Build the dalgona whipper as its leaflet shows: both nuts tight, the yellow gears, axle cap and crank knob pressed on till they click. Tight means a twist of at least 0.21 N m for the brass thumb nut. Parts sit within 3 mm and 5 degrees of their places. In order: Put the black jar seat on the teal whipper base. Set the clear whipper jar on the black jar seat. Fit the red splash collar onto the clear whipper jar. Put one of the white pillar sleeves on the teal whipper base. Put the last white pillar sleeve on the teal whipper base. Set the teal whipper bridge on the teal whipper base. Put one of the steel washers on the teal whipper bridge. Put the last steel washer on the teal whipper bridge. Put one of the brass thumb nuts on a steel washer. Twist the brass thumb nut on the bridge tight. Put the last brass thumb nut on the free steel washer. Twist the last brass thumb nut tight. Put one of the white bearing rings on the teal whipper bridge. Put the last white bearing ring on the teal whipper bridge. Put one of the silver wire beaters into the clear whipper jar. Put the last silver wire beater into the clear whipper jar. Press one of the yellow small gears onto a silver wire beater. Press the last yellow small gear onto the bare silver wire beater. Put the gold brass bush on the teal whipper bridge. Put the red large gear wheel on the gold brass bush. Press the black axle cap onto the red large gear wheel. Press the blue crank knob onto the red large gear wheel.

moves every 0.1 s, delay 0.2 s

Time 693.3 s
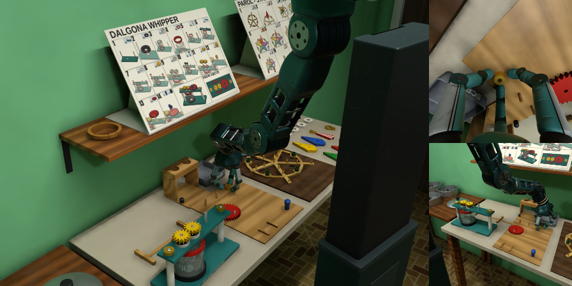C527 R512715598501600499467499406031t500476652i521512653m479512653e536631529

hold
Rt500504500i495497500m505497500
hold
Rt500504501i495497500m505497500
Rt500504500i495497499m505497499
Rt500505500i495497500m505497500
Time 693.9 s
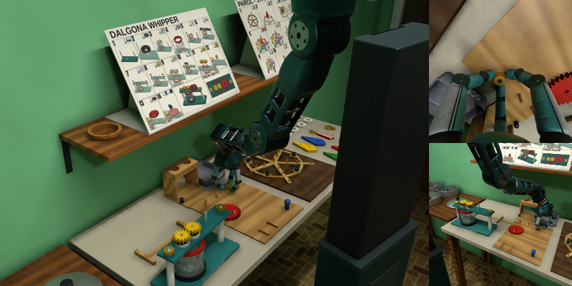C527 R512715598501600499467499406022t500480652i516509653m484509653e536631529

Rt500506500i497499500m502499500
Rt500503499i496498498m504498498
Rt500506497i491495495m508495495
Rt500508495i488493493m512493493
hold
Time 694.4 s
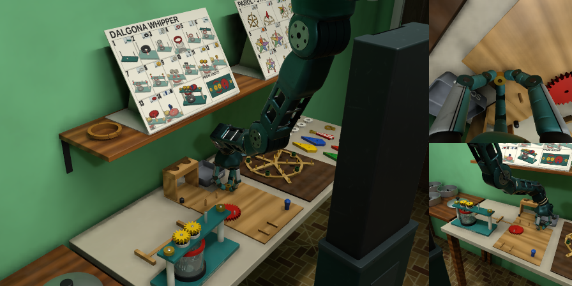C527 R512715598500600499467499406017t500482653i514508653m486508653e536631529

hold
hold
R500497500m510494494
R500494499500501500500
R498493493500503500500
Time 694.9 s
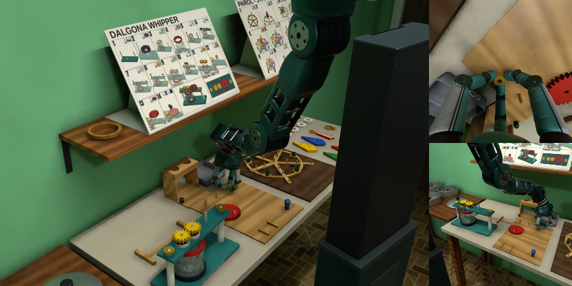C527 R512715598501600499467499406016t500482652i514508652m487508652e537631529

R496492488500504500500
R495490484500503500500
R495489482
R496487481500499500500
R497486481500497500500
